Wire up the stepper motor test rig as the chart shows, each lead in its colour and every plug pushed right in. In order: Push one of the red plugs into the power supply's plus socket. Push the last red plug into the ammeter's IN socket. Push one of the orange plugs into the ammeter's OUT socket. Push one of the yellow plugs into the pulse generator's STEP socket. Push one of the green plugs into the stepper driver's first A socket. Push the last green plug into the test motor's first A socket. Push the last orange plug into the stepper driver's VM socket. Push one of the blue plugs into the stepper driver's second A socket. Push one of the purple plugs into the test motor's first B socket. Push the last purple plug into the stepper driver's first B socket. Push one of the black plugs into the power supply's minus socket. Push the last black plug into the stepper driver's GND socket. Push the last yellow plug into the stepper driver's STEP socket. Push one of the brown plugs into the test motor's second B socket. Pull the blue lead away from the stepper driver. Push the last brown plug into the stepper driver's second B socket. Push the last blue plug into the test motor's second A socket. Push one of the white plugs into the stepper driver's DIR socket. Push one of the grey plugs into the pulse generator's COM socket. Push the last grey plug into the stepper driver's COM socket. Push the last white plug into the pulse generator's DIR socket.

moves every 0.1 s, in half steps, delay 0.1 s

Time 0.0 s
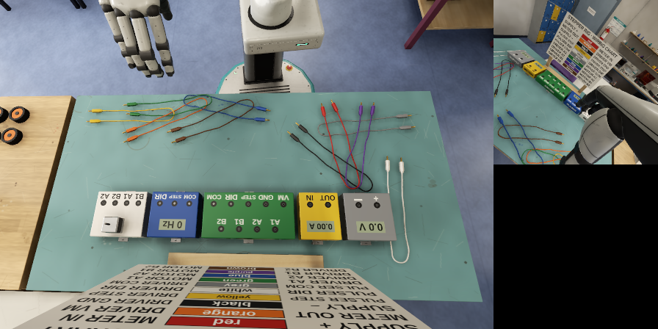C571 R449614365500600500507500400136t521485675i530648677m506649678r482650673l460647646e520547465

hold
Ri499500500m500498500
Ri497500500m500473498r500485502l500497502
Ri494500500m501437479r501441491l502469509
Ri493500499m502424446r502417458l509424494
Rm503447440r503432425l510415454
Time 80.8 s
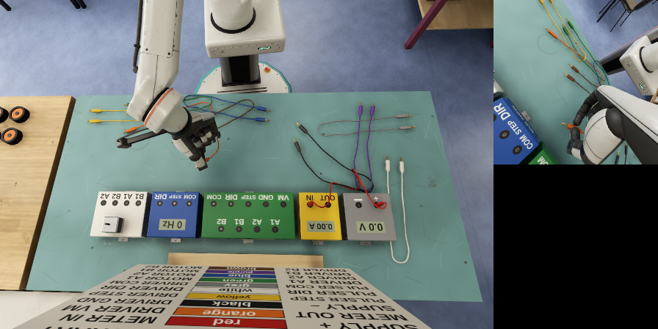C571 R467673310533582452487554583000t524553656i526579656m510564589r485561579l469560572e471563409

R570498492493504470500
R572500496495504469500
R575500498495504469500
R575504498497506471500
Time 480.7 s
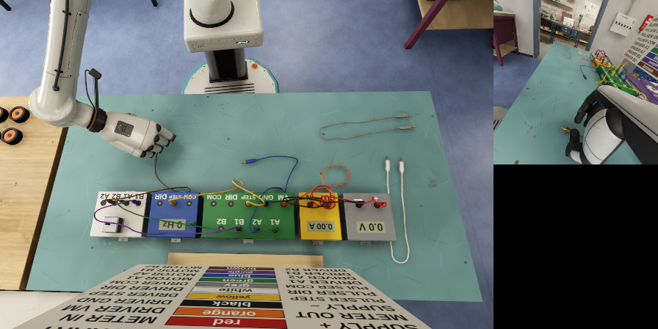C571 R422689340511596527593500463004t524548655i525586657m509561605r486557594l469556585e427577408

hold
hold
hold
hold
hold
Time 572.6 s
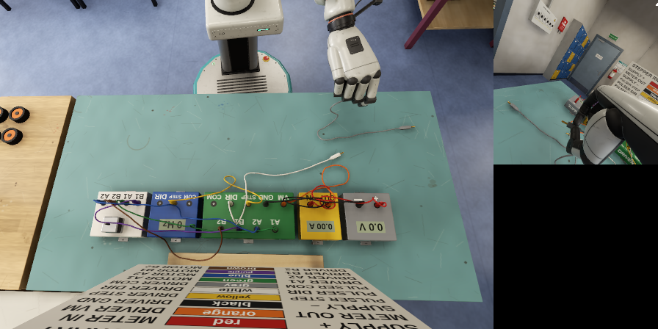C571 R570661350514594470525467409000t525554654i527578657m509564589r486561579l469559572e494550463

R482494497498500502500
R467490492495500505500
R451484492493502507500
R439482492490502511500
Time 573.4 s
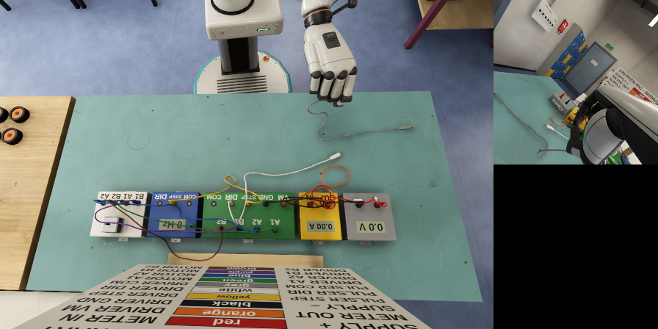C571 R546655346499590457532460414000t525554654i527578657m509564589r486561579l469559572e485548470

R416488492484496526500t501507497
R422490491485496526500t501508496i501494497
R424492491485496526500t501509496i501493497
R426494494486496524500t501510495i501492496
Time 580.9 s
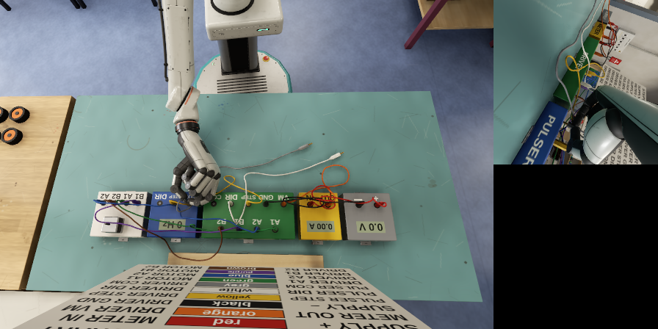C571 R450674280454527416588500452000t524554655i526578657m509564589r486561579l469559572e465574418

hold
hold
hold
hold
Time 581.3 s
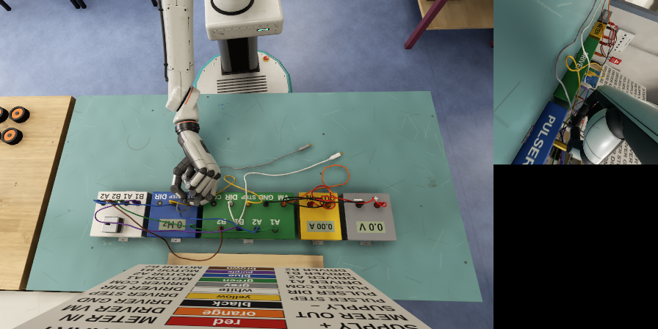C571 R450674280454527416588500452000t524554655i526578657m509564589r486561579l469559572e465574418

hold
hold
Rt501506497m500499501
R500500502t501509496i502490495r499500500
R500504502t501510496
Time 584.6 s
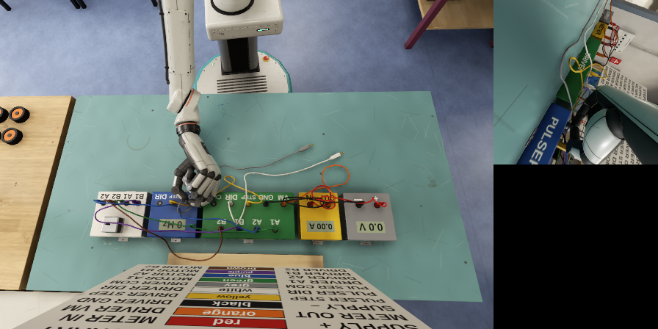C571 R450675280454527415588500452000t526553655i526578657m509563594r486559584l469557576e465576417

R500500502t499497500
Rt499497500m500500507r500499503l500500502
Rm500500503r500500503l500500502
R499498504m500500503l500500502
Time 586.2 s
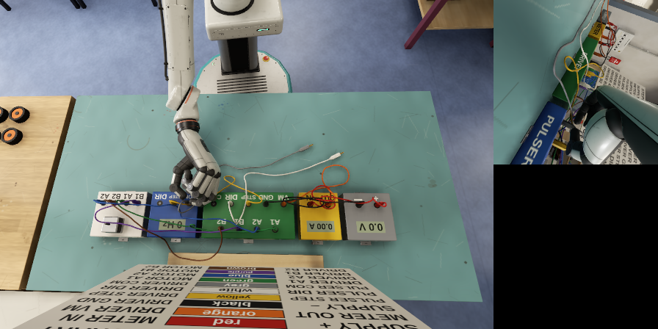C571 R451673281454527415588500452001t524550654i525584657m509562606r486557594l470556584e465574419

R512492524
R517488531
R521480534t500498500i500502499
R522468536500498498500
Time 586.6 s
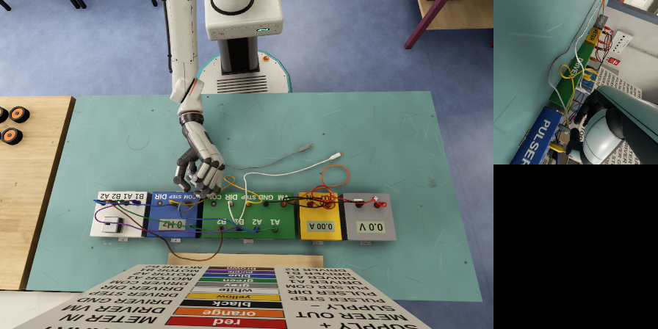C571 R454670287454527415588500452002t524550654i526584657m509562606r486557594l470556584e467569423

R524458537501496496500
R528454537502496488500t500499500
R532458536506496479500
R535468530510496475500
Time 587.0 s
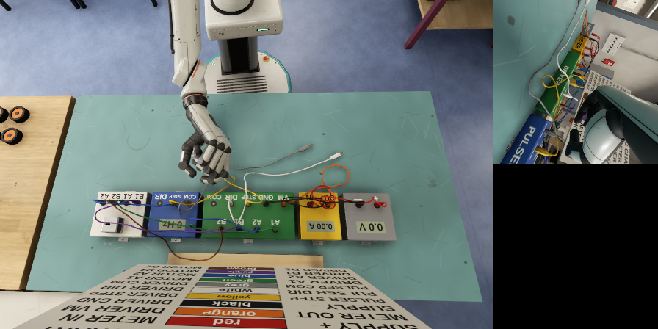C571 R461662295459532415589493455004t524548654i526586656m509562606r486557594l470556584e470562433

R538476527510494477500
R536480524510494477500
R533484522512496478500
R531486519512496478500
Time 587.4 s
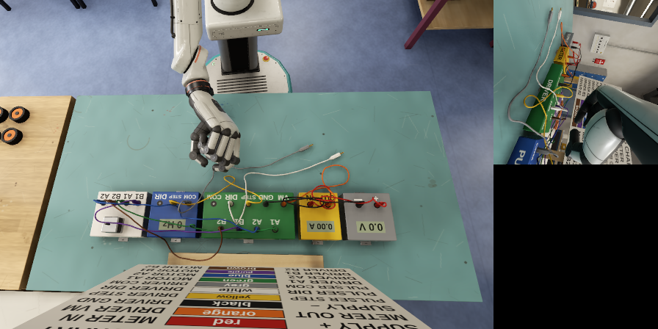C571 R470658300469546417588481457005t524548654i526586656m509562606r486557594l470556584e471558439

R531488519512496478500
R531492521514498478500
R529494521514498480500
R529494519514496480500
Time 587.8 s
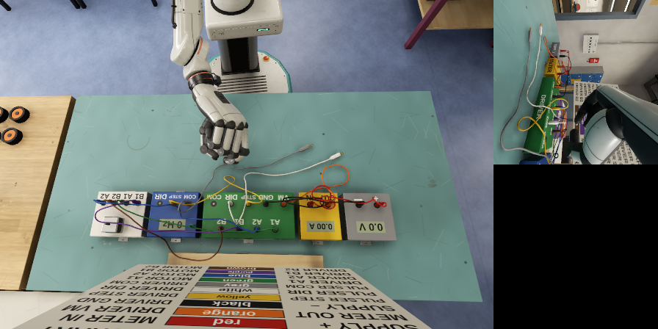C571 R477658305479558421585471456005t524548654i526586656m509562606r486557594l470556584e473555443

R528494515514498480500
R526494513515498482500
R528494515515498482500
R526496515515500482500
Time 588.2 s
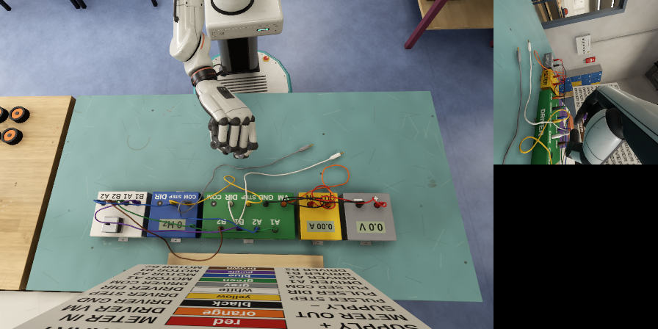C571 R484657308489569428581464454005t524548654i526586656m509562606r486557594l470556584e473554446

R528500513517500483500
R527500511517500485500
R525498510517502485500
R524498512517502485500
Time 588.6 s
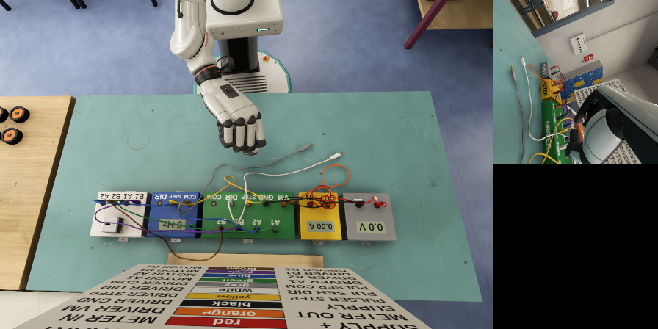C571 R491658311498578438576461448005t524548654i526586656m509562606r486557594l470556584e474554446

R526502513517502485500
R527504511516502487500
R529502509516502487500
R529500509516504487500
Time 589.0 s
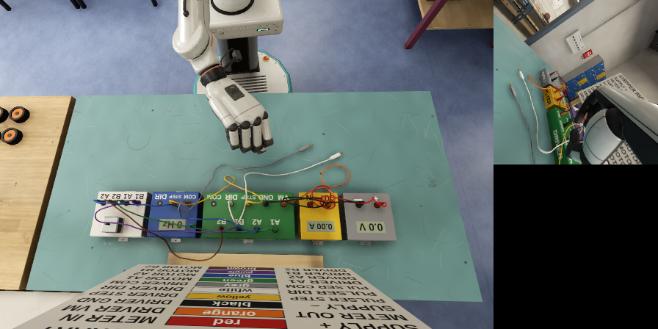C571 R498660314506586449571460441005t524548654i526586656m509562606r486557594l470556584e475554446

R529500509516504489500
R527502509516504489500
R529504511518504489500
R529506511518506489500
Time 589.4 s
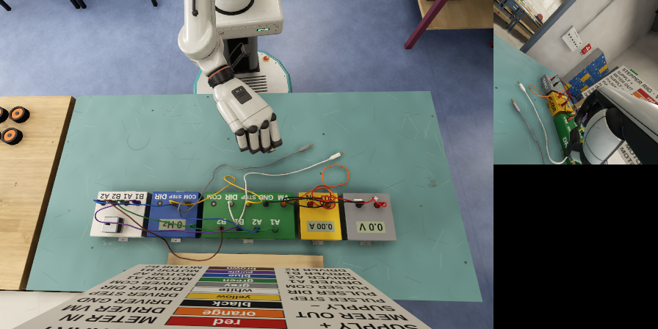C571 R505661316512591460565463434005t524548654i526586656m509562606r486557594l470556584e477554445

R529508509518506489500
R529506509516506490500
R529504511516506490500
R530506513518506491500
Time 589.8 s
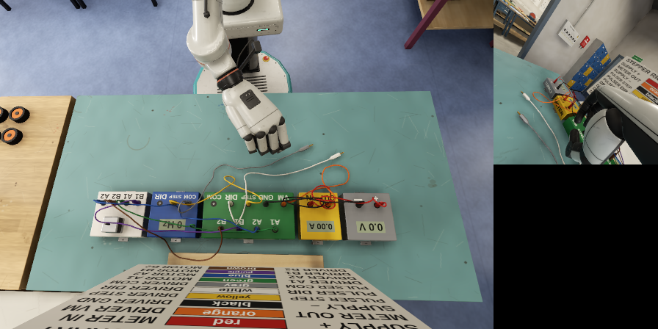C571 R512663319517594472559467426005t524548654i526586656m509562606r486557594l470556584e478555444

R533510512517508493500
R533512510517508493500
R531512509515508492500
R531516511515508492500
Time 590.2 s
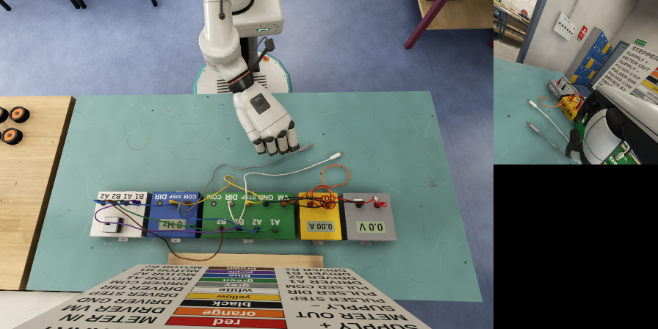C571 R519666321522596484552475418005t524548654i526586656m509562606r486557594l470556584e480556442

R531518511517508495500
R533520512517508495500
R535520510517510495500
R536526512517510495500
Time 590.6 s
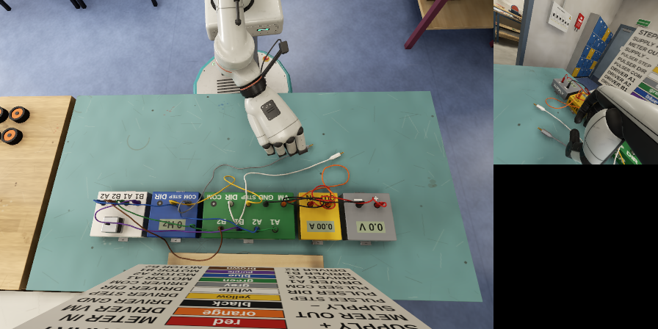C571 R527671324525597496545484412005t524548654i526586656m509562606r486557594l470556584e483557439

R538534515517510497500
R538542515514506498500
R536550512514504498500
R529552509510502500500
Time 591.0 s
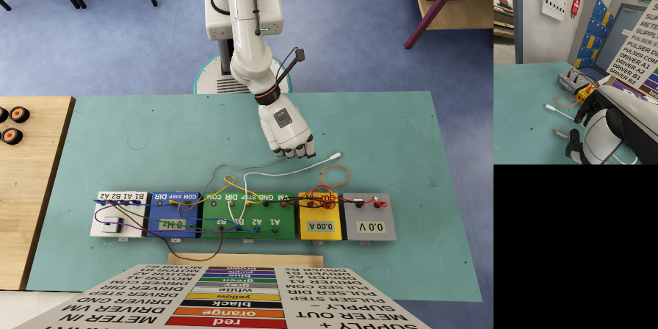C571 R536681327527596507540495409005t524548654i526586656m509562606r486557594l470556584e486561434

R519548505506498499500
R512536502504498501500
R504524499504500501500
R500510500
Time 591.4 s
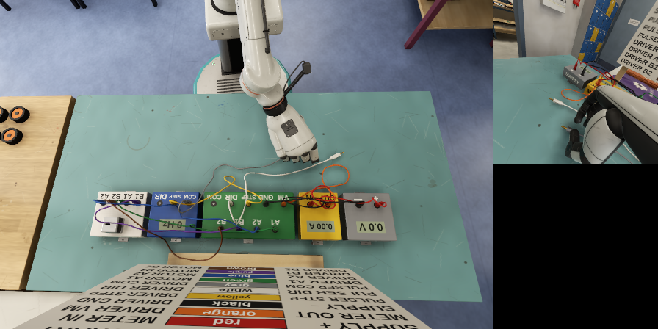C571 R539690328527596512541500409005t524548654i526586656m509562606r486557594l470556584e488565428

hold
hold
hold
hold
R498502502
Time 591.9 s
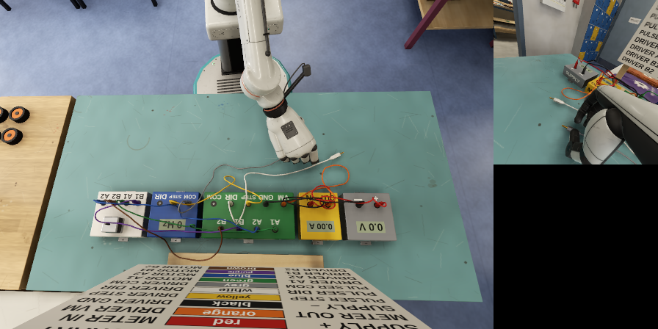C571 R539691328527596512541500409005t524548654i526586656m509562606r486557594l470556584e488565428

R498504502
R496508501
R496512499
R498514500
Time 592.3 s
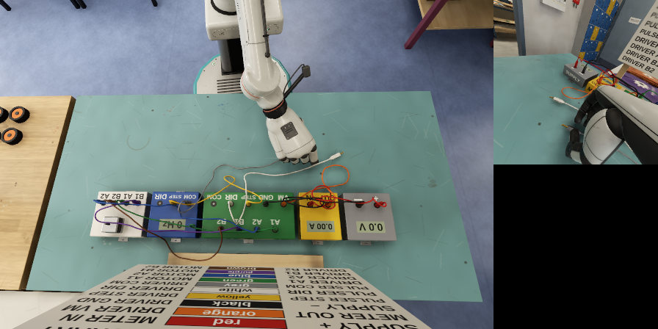C571 R538692328527596512541500409005t524548654i526586656m509562606r486557594l470556584e488566427

R498514502
R498510502
R498506502
hold
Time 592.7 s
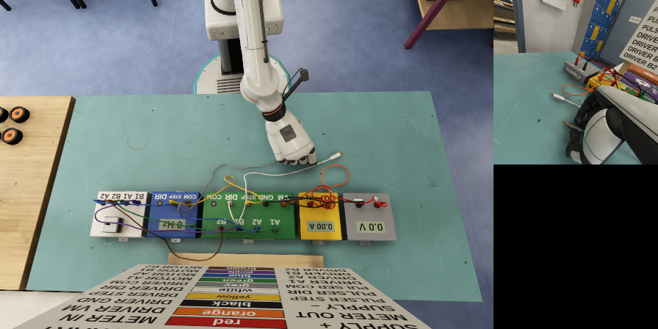C571 R538695328527596512541500409005t524548654i526586656m509562606r486557594l470556584e489567425

hold
Rt500502501i500498501
Rt500505501i500496501
Ri500495500
Rt500504500i501495500
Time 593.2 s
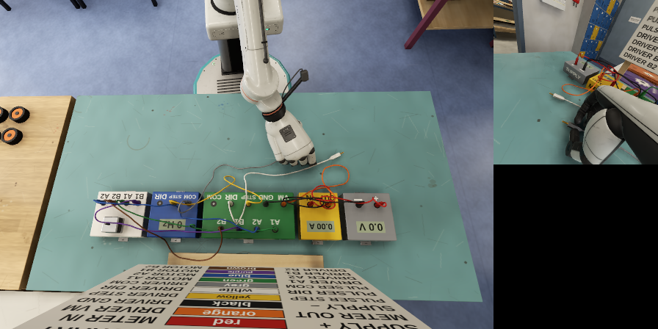C571 R538695328527596512541500409000t525551655i526583657m509562606r486557594l470556584e489567425

Rt500503500i501495500
Rt500499499i500499499
Rt500501498i500498498m500500497r500500498l500500498
Rt500502498i500497498m500499495r500500496l500500496
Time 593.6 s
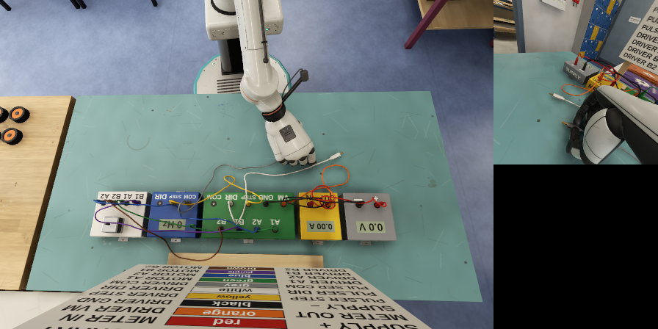C571 R538695328527596512541500409000t525553654i526580657m509562606r486557594l470556584e489567425

Rt500503499r500500496l501500496
Rm500500495r500500496l501501496
Rm500500495r500500496l501501497
Rr500501496l500501497
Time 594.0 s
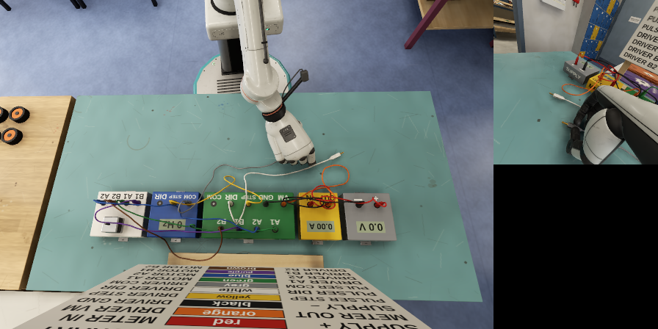C571 R538696328527596512541500409000t525553654i526580656m509561599r486557588l470557579e489567425

Rm500500496r500501496l500501497
hold
Rm500501497r500501497l500501497
hold
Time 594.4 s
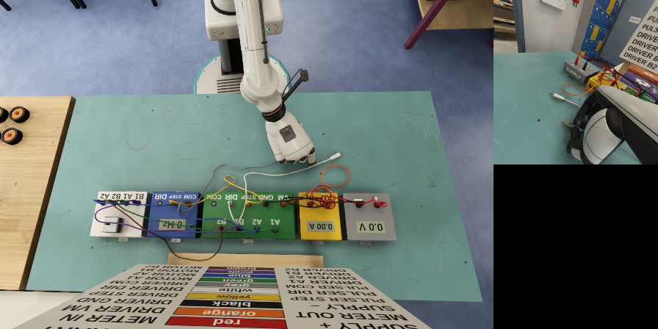C571 R538696328527596512541500409000t525553654i526580656m509561594r486558584l470558576e489567425

Rm500502498r500502498
hold
R498492502
R498484502
R498478502
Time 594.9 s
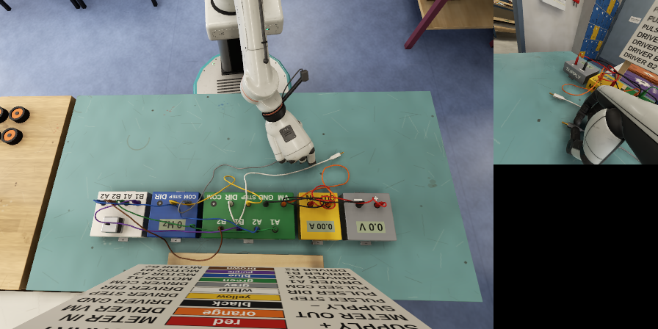C571 R538695328527596512541500409000t525553654i526579656m509564592r486560582l469558574e488566426

R498478502t500501500i500499500m500499501r499500501l500500501
R498480502m500499503r499500502l501499502
R498480500r500499503l501499503
R498486500i500498499m500500503
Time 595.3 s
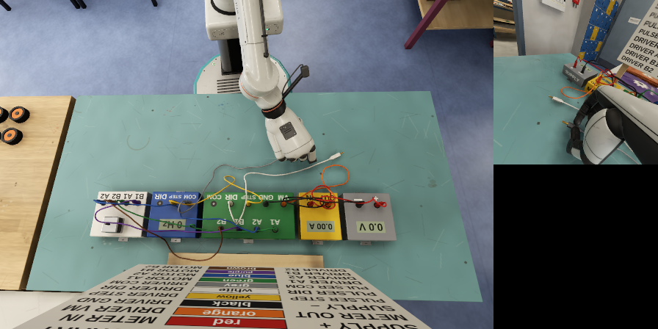C571 R538690328527596512541500409000t525553654i526579657m509562594r485559583l470558575e488565428

Rt500502500
Rr500500501l500500501
hold
R498496502t501503499i501497499
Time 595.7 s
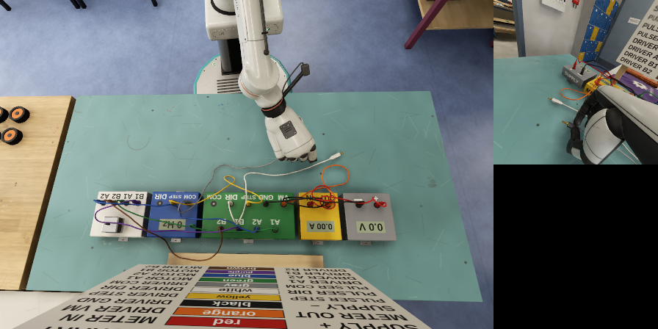C571 R538689327527596512541500409000t525554655i526579656m509562596r486559586l470557577e488565428

R495482503498498500500t501504498i501495498m500500498r500501498l500500498
R491466505494496501500m500501496r500501496l500501497
R483452505489492502500t500505498m500500496
R477446506486486502500m500501496r499501496l500501497
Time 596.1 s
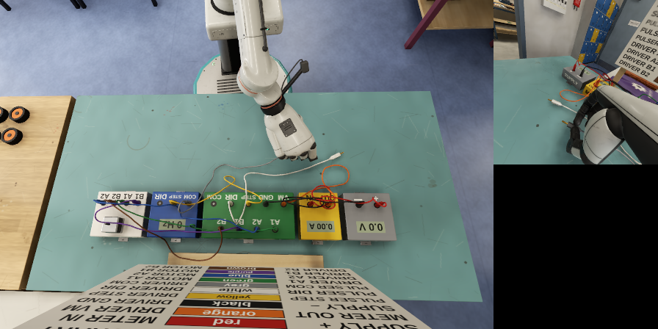C571 R537685328526596509543497410000t525554655i526579657m509563593r486560583l469558575e487562432

R468444507483482503500i501495497l500501498
R463446506481480505500t501507497i501494497r500501498
R461452506481478507500t501508496i501493496r500501499
R459458503481480507500t501509496i501492496m500500499
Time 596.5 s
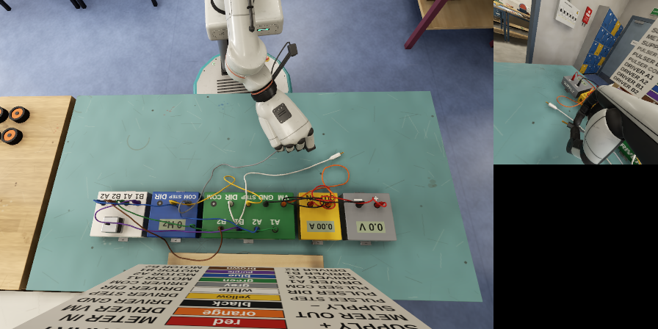C571 R529673328522598499555486418000t525554655i526579657m509564590r486561580l469559573e483557440

R459460503481480507500t501510495i502491495
R459464505481480507500t501511494i502489494
R459468503481480507500
R459472501481480507500
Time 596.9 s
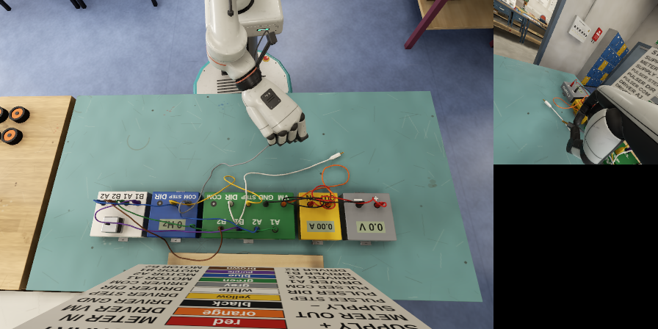C571 R520665328518597486568478430000t525554655i526579657m509564589r486561580l469559573e479555445

R461476502481482507500
R463476502480482509500
R464476500480482509500
R462478498480482509500
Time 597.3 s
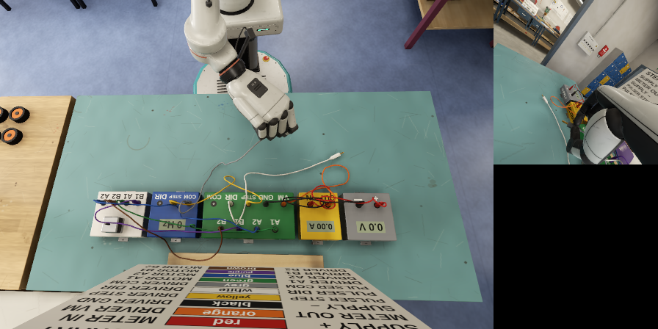C571 R512659327514595473579472445000t525554655i526578656m509564589r486561580l469559573e477553448

R460482497478482509500
R462482498478484509500
R462484496478486509500
R461486491476486508500t501510495i502491496l501500499
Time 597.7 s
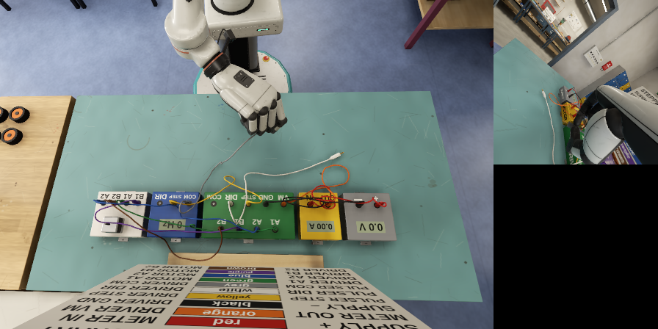C571 R503655325513590458587470461000t525554655i526578656m509564589r486561580l469559573e474553449

R461488491476486510500i502490495
R461490491478486510500t501511494
R461490489478486510500
R462492487476488510500
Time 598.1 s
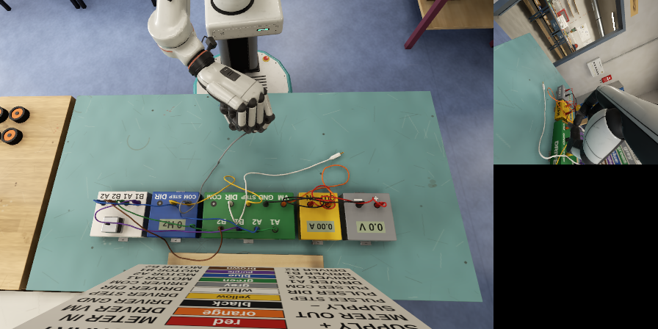C571 R494652322511582444593471476000t525554655i526578657m509564589r486561580l469559572e472553449

R462494485476488510500t501510495i501492495
R460496485476488510500i502490495
R459498481476490510500t502511494
R459500479474490510500
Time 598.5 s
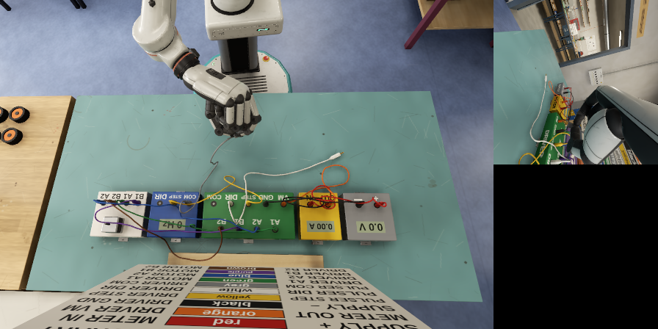C571 R486650317511571430596475490000t525554655i526578657m509564589r486561580l469559572e468555446

R461504477476490510500
R463504478476490512500t501510495i501492496
R464508476474490512500t501509495i501493496r500501499
R465512470474490510500t501507496i501494497
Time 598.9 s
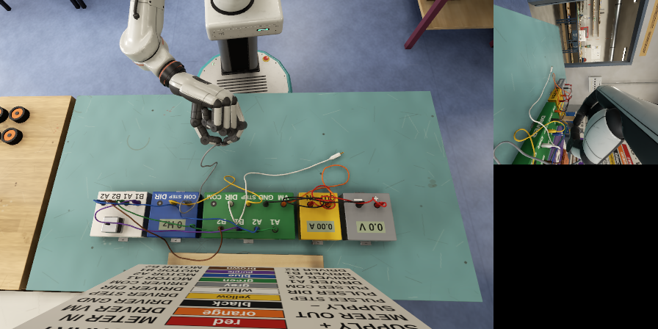C571 R477650311512557419598483503000t525554655i526578657m509564589r486561580l469559572e464558440

R468514462474490510500t501509495i501493496
R472518459474490512500t501507496i501494497
R475526455474492512500t501506497i501495498
R478532450476492510500
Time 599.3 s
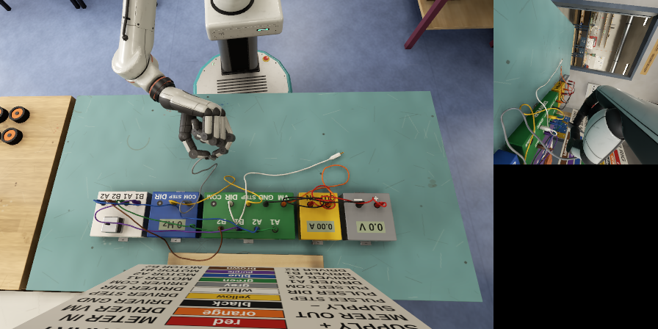C571 R471653301515541410599493513000t525554655i526578657m509564589r486562579l469559572e458566430

R483534442478492509500t501507496i501494497
R488534439483492507500t501506497i501495498
R496534442489496504500t501507496i501494497
R504530454494498501500t501508496i501493496
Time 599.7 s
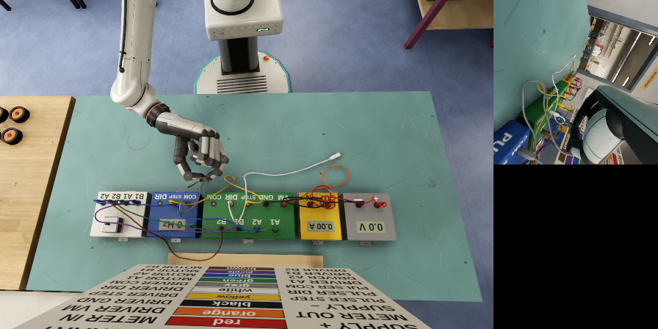C571 R467661288519529406598501521000t525554655i526578657m509564589r486562579l469559572e454578417

R507524469t501509495i501492496
R505518481498500502500t501510495i502490495
R504508490t501512494i502489494
R502500498500500500500t501510495i502490495
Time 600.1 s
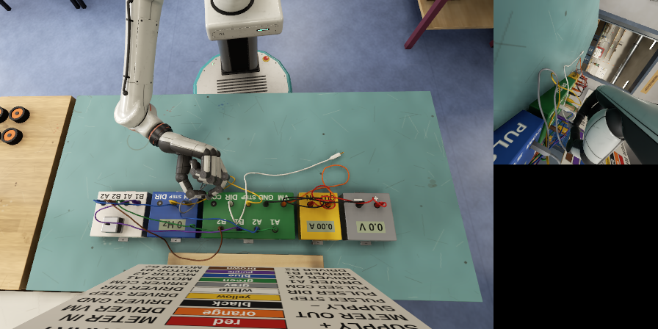C571 R468666281520527406598502522000t525554655i526578657m509564589r486562579l469559572e453584413

Rt500507497i501494497
Rt500505497i501495497
hold
R500500502
